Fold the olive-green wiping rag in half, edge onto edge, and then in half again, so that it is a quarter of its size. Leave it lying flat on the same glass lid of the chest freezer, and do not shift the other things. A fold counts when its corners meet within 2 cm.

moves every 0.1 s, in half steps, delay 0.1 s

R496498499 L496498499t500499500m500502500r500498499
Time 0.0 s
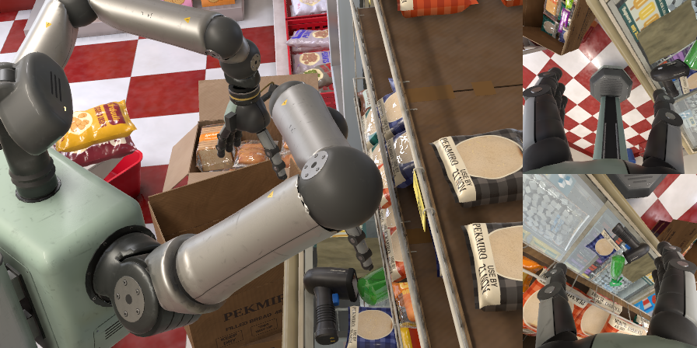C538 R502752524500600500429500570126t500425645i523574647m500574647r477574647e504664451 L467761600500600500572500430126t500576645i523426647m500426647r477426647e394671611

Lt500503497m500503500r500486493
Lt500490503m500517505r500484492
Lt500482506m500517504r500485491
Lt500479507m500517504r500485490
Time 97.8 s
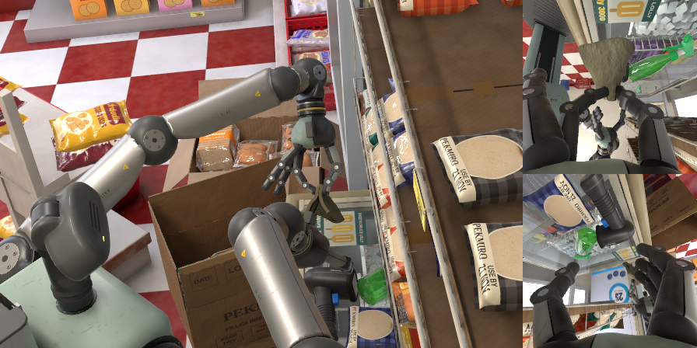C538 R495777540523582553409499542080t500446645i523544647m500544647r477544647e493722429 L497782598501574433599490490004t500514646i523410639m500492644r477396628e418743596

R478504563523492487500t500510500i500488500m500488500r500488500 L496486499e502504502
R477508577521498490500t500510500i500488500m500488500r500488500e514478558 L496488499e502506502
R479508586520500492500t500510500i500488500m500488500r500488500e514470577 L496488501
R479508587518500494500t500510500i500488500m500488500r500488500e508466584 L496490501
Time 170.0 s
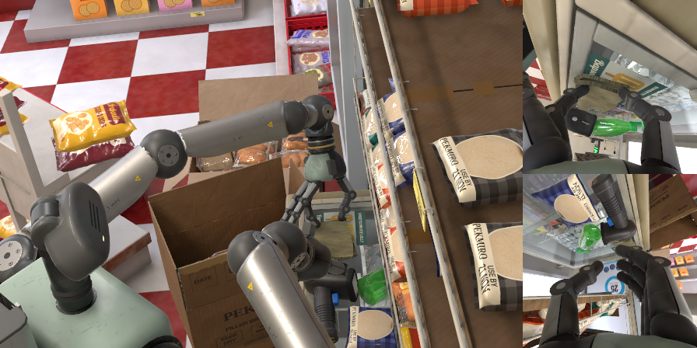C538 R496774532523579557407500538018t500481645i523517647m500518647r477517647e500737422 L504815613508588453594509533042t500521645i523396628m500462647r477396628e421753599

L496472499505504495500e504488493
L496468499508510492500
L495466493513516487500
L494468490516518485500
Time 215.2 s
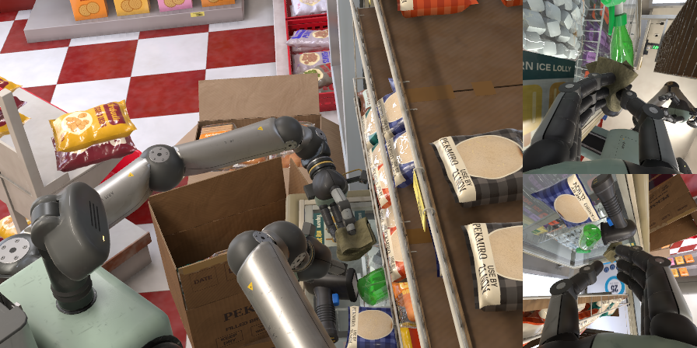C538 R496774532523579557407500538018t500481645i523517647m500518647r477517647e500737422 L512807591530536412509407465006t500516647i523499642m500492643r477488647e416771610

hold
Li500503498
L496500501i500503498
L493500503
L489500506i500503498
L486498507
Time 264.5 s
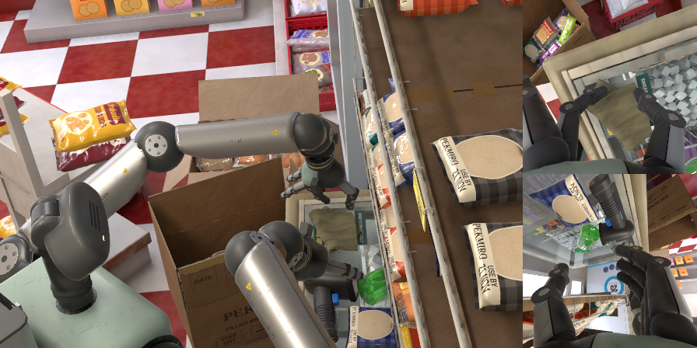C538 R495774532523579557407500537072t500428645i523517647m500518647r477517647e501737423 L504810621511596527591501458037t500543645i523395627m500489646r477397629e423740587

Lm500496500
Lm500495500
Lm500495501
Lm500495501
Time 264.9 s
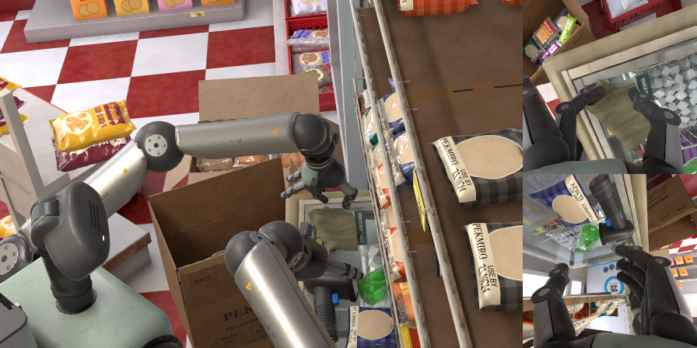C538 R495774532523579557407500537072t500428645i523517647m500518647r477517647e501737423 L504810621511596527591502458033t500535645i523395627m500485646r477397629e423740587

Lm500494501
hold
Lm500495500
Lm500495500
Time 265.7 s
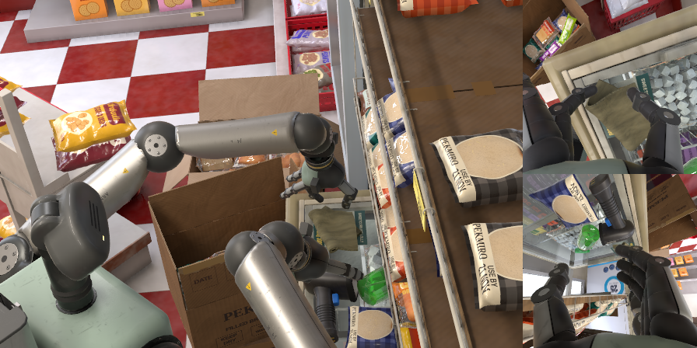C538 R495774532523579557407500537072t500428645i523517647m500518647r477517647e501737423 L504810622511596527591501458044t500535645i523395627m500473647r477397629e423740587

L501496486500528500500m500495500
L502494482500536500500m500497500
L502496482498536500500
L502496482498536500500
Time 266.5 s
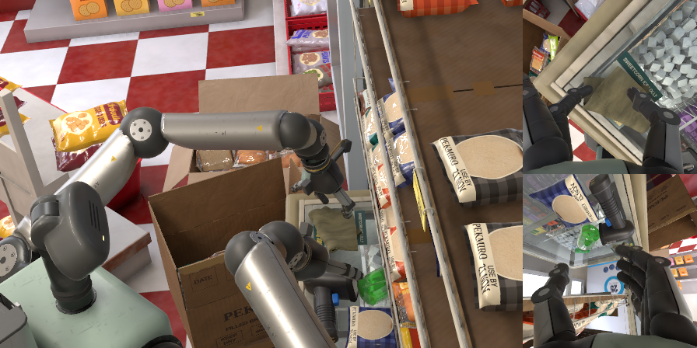C538 R495774532523579557407500537072t500428645i523517647m500518647r477517647e501737423 L506809615521596520563502423049t500535645i523395627m500468647r477397629e416735592

L504496482498536500500
L504498480500538500500
L504498480500536500500
L502500482500536500500
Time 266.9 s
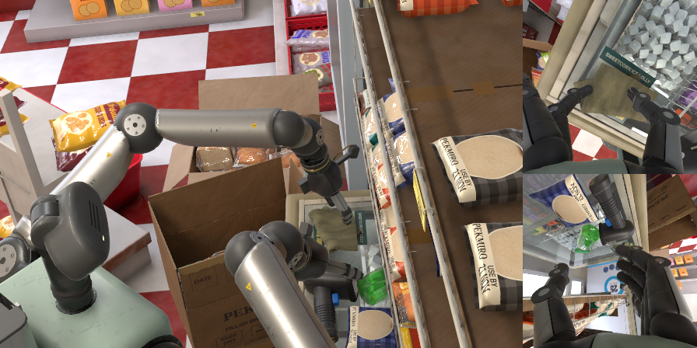C538 R495774532523579557407500537072t500428645i523517647m500518647r477517647e501737423 L507809611525596513539502408049t500535645i523395627m500468647r477397629e413733594

L501500484498536500500
L501500486498536500500
L501500484500536502500
L503502484500536500500
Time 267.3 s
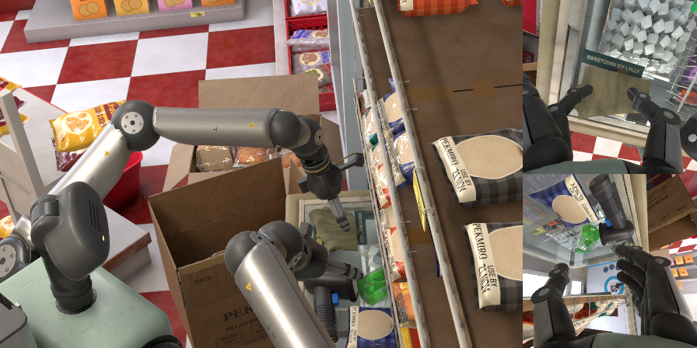C538 R495774532523579557407500537072t500428645i523517647m500518647r477517647e501737423 L508809607527596506516502401049t500535645i523395627m500468647r477397629e412732595

L504502482500536500500
L502502482500536500500
L504502482500536500500
L504502482500536500500
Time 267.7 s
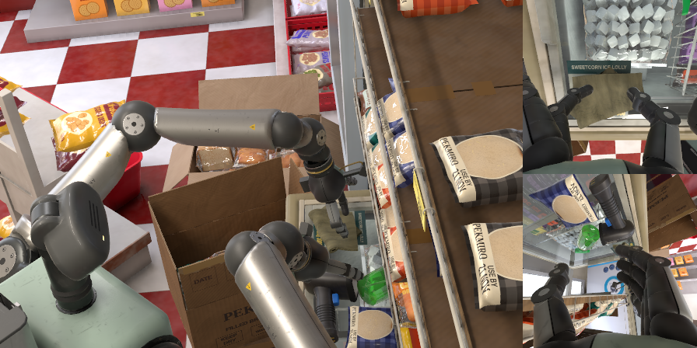C538 R495774532523579557407500537072t500428645i523517647m500518647r477517647e501737423 L510810604527596499489502401049t500535645i523395627m500468647r477397629e413732594

L504502482500536500500
L504500482500536500500
L504502482500536500500
L502502482500534500500
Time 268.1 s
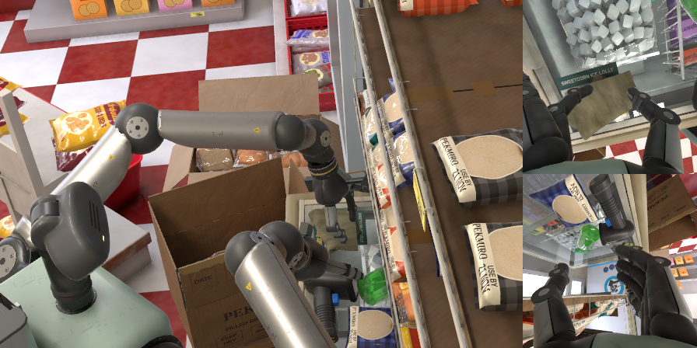C538 R495774532523579557407500537072t500428645i523517647m500518647r477517647e501737423 L511811599525596491459502409049t500535645i523395627m500468647r477397629e414732592

L503502484498530500500
L500500492500518500500
L497498497500506500500
hold
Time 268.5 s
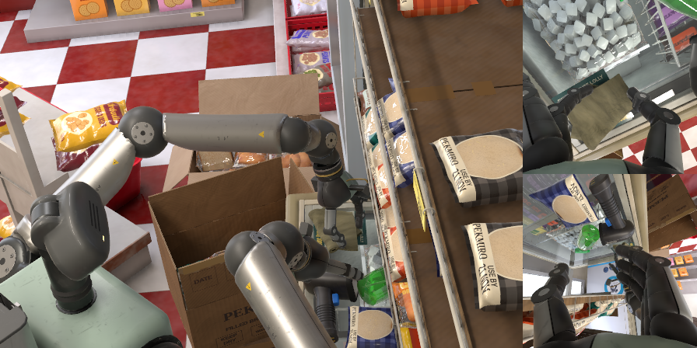C538 R495774532523579557407500537072t500428645i523517647m500518647r477517647e501737423 L512812596522596486441502419049t500535645i523395627m500468647r477397629e416733589

hold
L500506502500502500500
L501512504500506500500
L501514506
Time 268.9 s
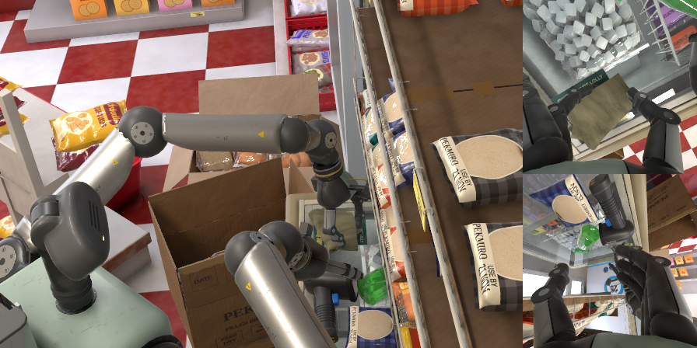C538 R495774532523579557407500537072t500428645i523517647m500518647r477517647e501737423 L512811596522596486440502420049t500535645i523395627m500468647r477397629e416733589

L501512506498502500500
L500510502498502500500
L498508500
L496504499
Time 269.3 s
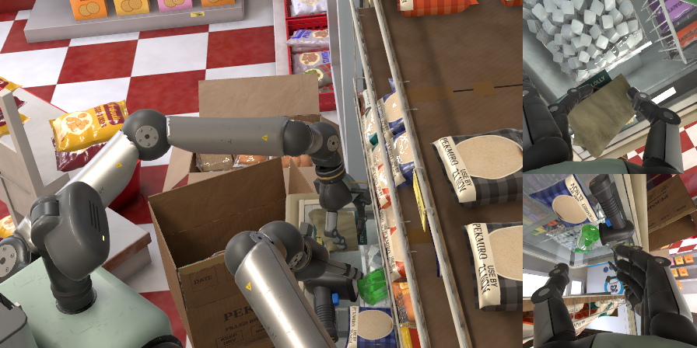C538 R495774532523579557407500537072t500428645i523517647m500518647r477517647e501737423 L513815597521596484438501422049t500535645i523395627m500468647r477397629e418735589

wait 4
L498502500
hold
hold
Lt500510500
Lt500512500
Lt500512500
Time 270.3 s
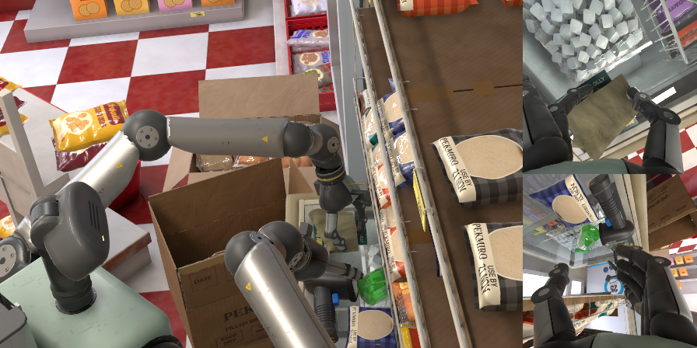C538 R495774532523579557407500537072t500428645i523517647m500518647r477517647e501737423 L513816597521596484438501422050t500535645i523395627m500468647r477397629e418735590

Lt500512499
Lt500510499
Lt500508500
Lt500506500
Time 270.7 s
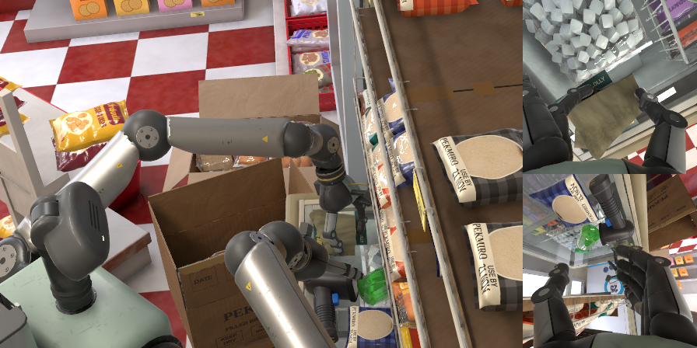C538 R495774532523579557407500537072t500428645i523517647m500518647r477517647e501737423 L513816597521596484438501422062t500548644i523395627m500468646r477397629e418735590

hold
Lt500504500
Lt500504500
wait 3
L493500494500506500500
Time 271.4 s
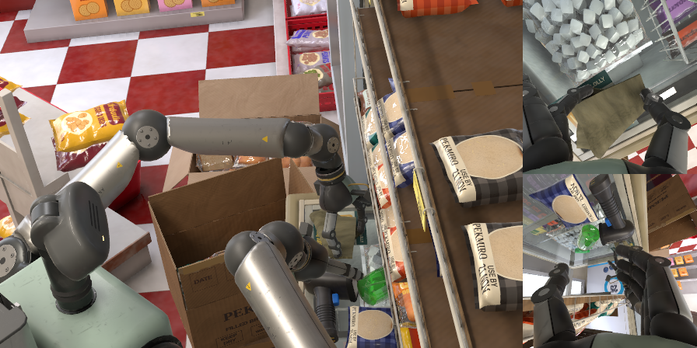C538 R495774532523579557407500537072t500428645i523517647m500518647r477517647e501737423 L513816597521596484438501422070t500555645i523395627m500468646r477397629e418735590

L492500490500510500500
L491500486500514500500
L491500484500516500500
L491500484500516500500
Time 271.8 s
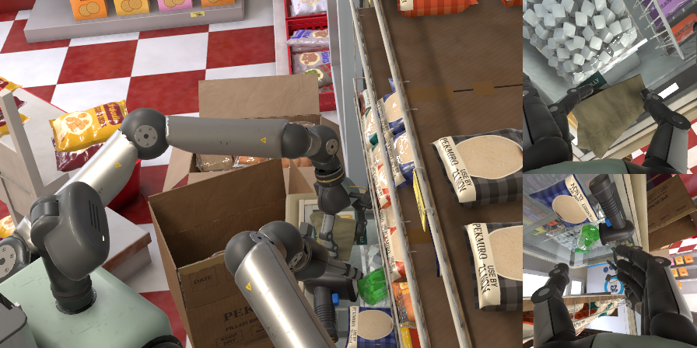C538 R495774532523579557407500537072t500428645i523517647m500518647r477517647e501737423 L512816595520596483431501427071t500556645i523395627m500467646r477397629e417733589

L491500486500514500500
L491500486500514500500
L490500488500512500500
L493500492500508500500
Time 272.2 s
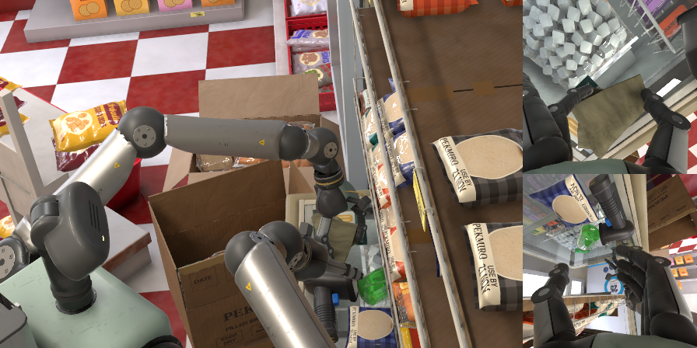C538 R495774532523579557407500537072t500428645i523517647m500518647r477517647e501737423 L511816592518597481424502435071t500556645i523395627m500467646r477397629e417731587

hold
hold
L496496499
L496490499
L498482500
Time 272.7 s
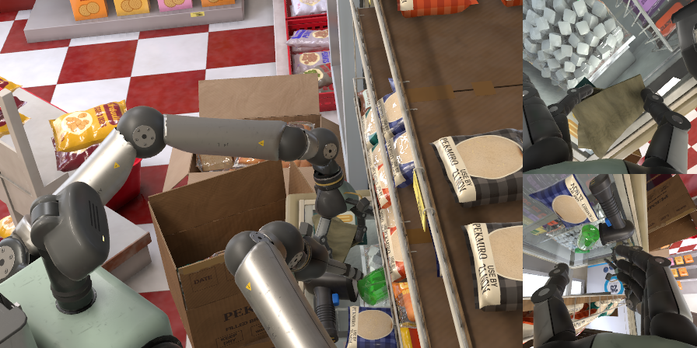C538 R495774532523579557407500537072t500428645i523517647m500518647r477517647e501737423 L510815591517597481423501437071t500556645i523395627m500467646r477397629e416731587

L498476500
L498476500
L498476502
L498484502
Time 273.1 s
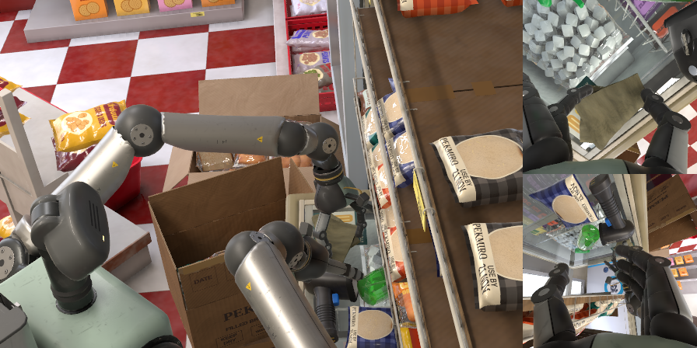C538 R495774532523579557407500537072t500428645i523517647m500518647r477517647e501737423 L510812591517597481423501437071t500556645i523395627m500467647r477397629e416729586

hold
hold
Lt500487501m500503500
Lt500486501
Lt500486501m500503500
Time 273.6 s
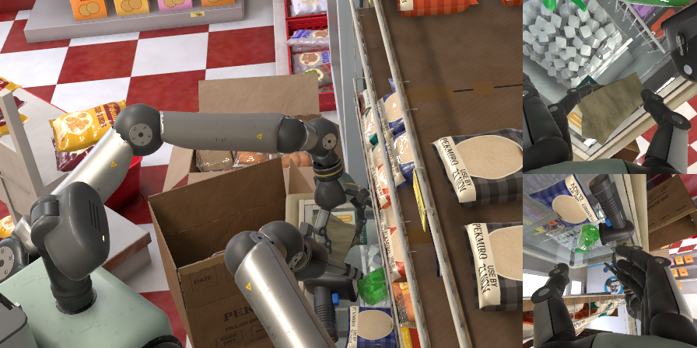C538 R495774532523579557407500537072t500428645i523517647m500518647r477517647e501737423 L510810591517597481423501437070t500555645i523395627m500468647r477397629e416729586

Lt500486500
Lt500487499
Lt500488499
Lt500489500
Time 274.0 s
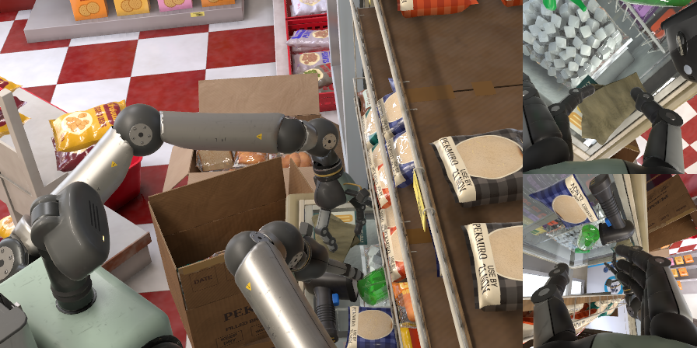C538 R495774532523579557407500537072t500428645i523517647m500518647r477517647e501737423 L510810591517597481423501437051t500538645i523395627m500470647r477397629e416729586

Lt500491500
hold
hold
hold
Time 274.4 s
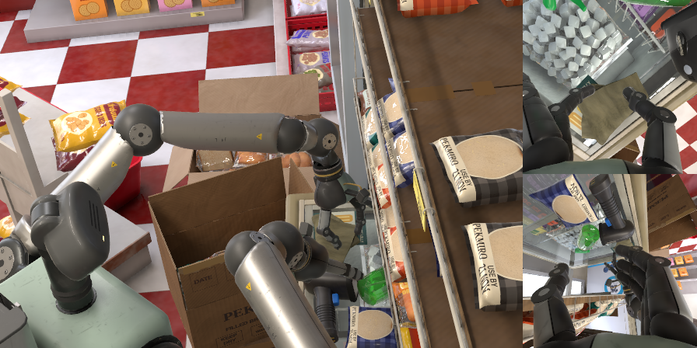C538 R495774532523579557407500537072t500428645i523517647m500518647r477517647e501737423 L510810591517597481423501437040t500528645i523395627m500470647r477397629e416729586

hold
L496498501498484498500
L495498503498468498500
L495496505498462498500
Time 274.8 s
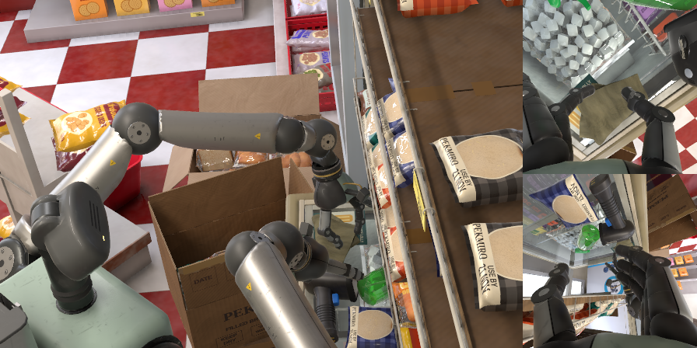C538 R495774532523579557407500537072t500428645i523517647m500518647r477517647e501737423 L510810592520596482428502431038t500526645i523395627m500470647r477397629e415728586

L497496505499462496500
L497496505499462496500
L495498505500462498500
L497496503500464498500
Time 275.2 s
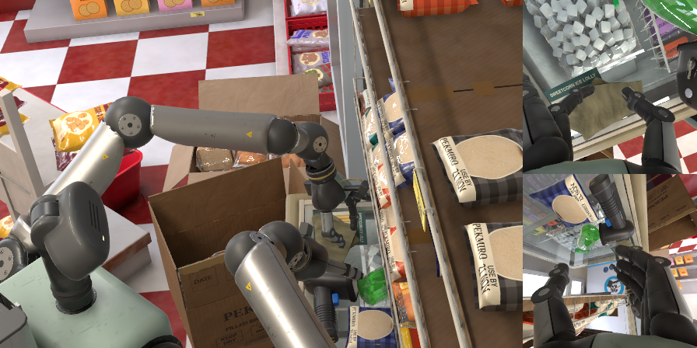C538 R495774532523579557407500537072t500428645i523517647m500518647r477517647e501737423 L510810593526596487448502415038t500526645i523395627m500470647r477397629e411726589

L497496503499464496500
L497498503499462496500
L497498505498462498500
L495498505500462498500
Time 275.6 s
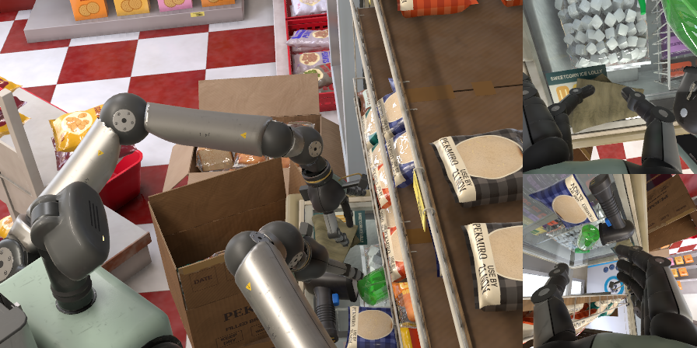C538 R495774532523579557407500537072t500428645i523517647m500518647r477517647e501737423 L510809594531595495478502403038t500526645i523395627m500470647r477397629e409725590

L497498503501462496500
L497498503499464496500
L497500503498464498500
L497500503500462498500
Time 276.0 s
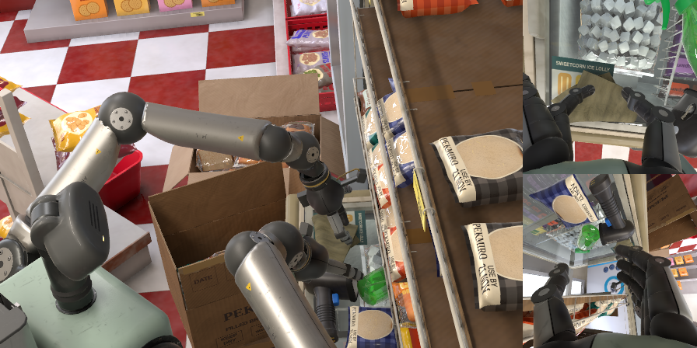C538 R495774532523579557407500537072t500428645i523517647m500518647r477517647e501737423 L510809595534594503505502400038t500526645i523395627m500470647r477397629e409724590

L497500503503462497500
L497500503505462497500
L497500503504462499500
L500500502502464498500
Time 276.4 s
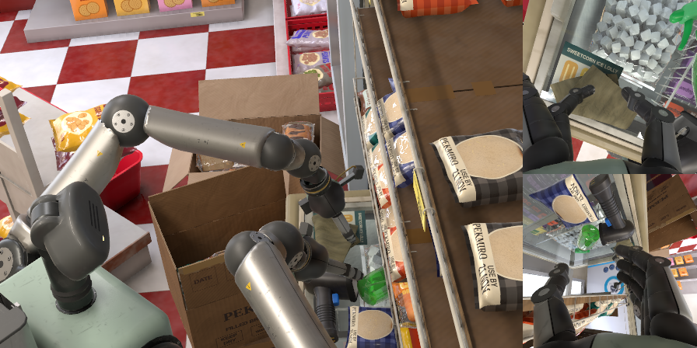C538 R495774532523579557407500537072t500428645i523517647m500518647r477517647e501737423 L510810596533593515534503406038t500526645i523395627m500470647r477397629e410724588

L500500502503464497500
L499502504505462497500e526520483
L497502503504462499500
L499502504504464499500
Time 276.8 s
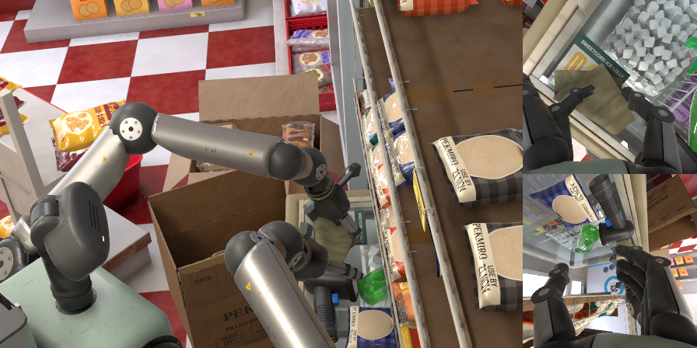C538 R495774532523579557407500537072t500428645i523517647m500518647r477517647e501737423 L510810597528592526559504420038t500526645i523395627m500470647r477397629e415726584

L500500502504464499500e533530479
L498502502504462499500
L497504503504462499500
L499502504505462497500
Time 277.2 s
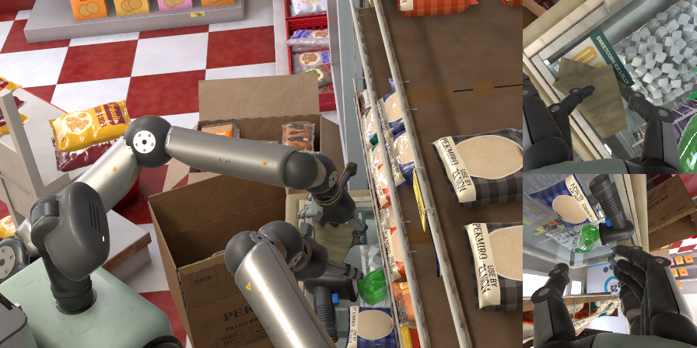C538 R495774532523579557407500538072t500428645i523517647m500518647r477517647e501737423 L510811598521591535579505439038t500526645i523395627m500470647r477397629e421732579

L500500502502472498500
hold
hold
hold
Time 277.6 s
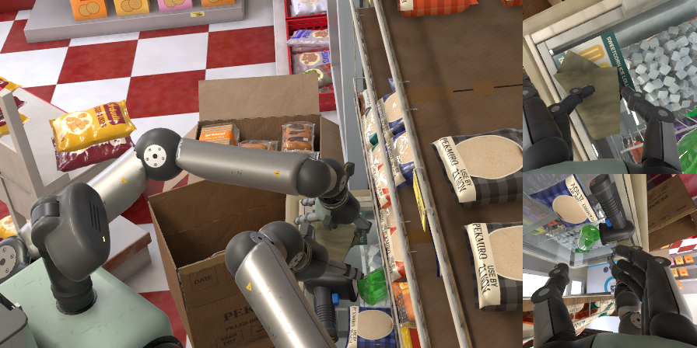C538 R495774532523579557407500537072t500428645i523517647m500518647r477517647e501737423 L511811599515591539588505453038t500526645i523395627m500470647r477397629e425735574

L496498499
hold
L497504497
L497510495
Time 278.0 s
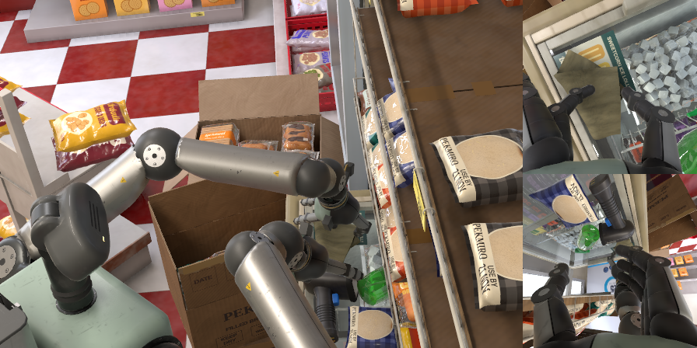C538 R495774532523579557407500537072t500428645i523517647m500518647r477517647e501737423 L510811599515591539588506452038t500526645i523395627m500470647r477397629e425735574

L497514495
L498514498
L498510500
L496506499
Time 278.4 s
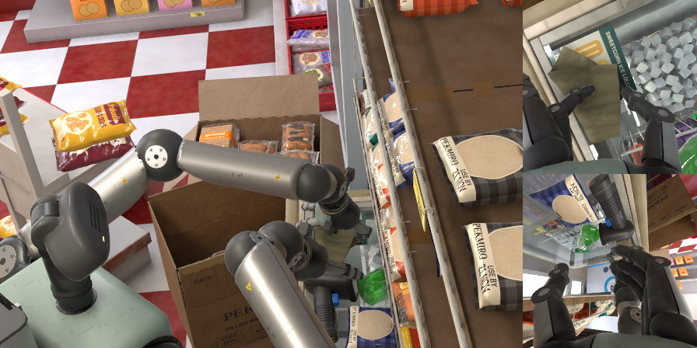C538 R495774532523579557407500537072t500428645i523517647m500518647r477517647e501737423 L511814598515591539588506452038t500526645i523395627m500470647r477397629e426736574

hold
hold
L498500500
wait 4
L498502500
hold
hold
Lm500493501
Lm500492501
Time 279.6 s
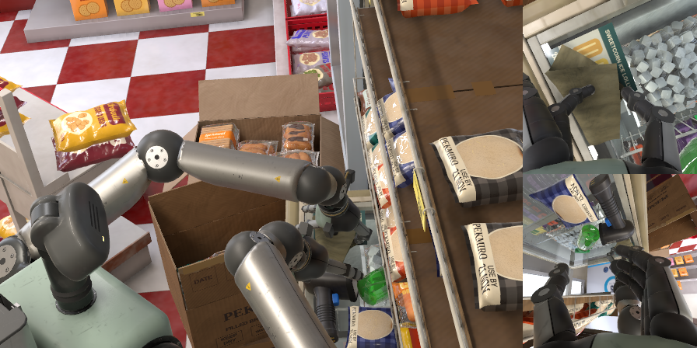C538 R495774532523579557407500537072t500428645i523517647m500518647r477517647e501737423 L511815598515591539588506452038t500526645i523395627m500470647r477397629e426737574

Lm500492501
L496502501m500492501
Lm500492500
Lt500501500
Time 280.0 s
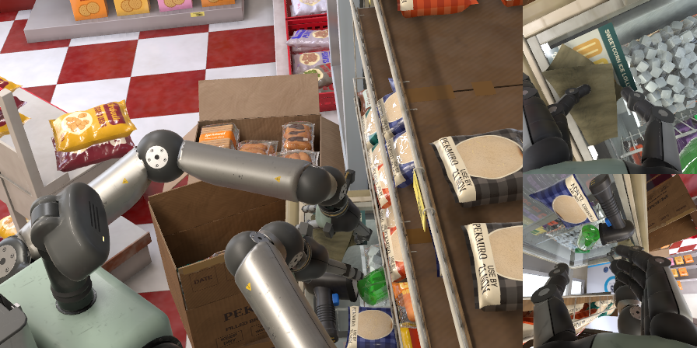C538 R495774532523579557407500537072t500428645i523517647m500518647r477517647e501737423 L511815598516591539588505452045t500526645i523395627m500463648r477397629e426737574

Lm500494500
Lt500502500m500494500
Lm500494499
Lt500502500
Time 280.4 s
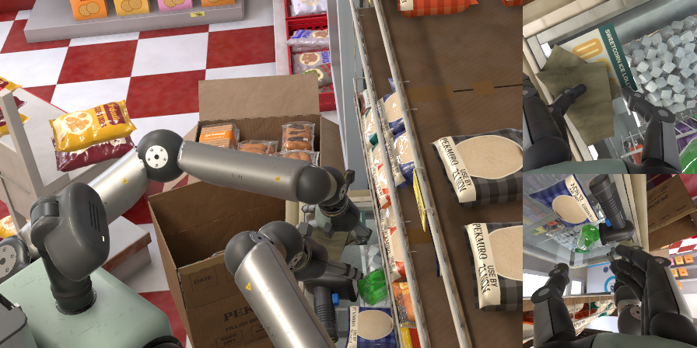C538 R495774532523579557407500537072t500428645i523517647m500518647r477517647e501737423 L510816598515591539588505452052t500526645i523395627m500456647r477397629e426737575

hold
Lt500502501m500498500
hold
L498498500
L498490500t500501501
L496480499t500500501
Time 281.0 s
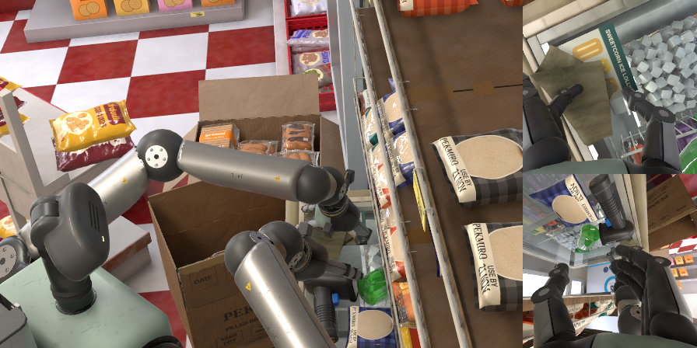C538 R495774532523579557407500537072t500428645i523517647m500518647r477517647e501737423 L510815598516591539588505452056t500526645i523395627m500453646r477397629e426737575

L492474500498510500500t500499500
L487474501493520503500
L487480505491526504500
L489486504489530506500
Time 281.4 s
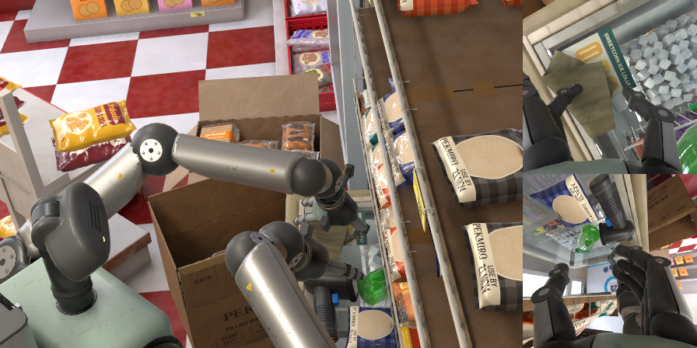C538 R495774532523579557407500537072t500428645i523517647m500518647r477517647e501737423 L510811598517592536584505446057t500527646i523395627m500452647r477397629e423733577

L489488504489532506500
L487490505489532506500
L485492505489532506500
L487492505490532506500
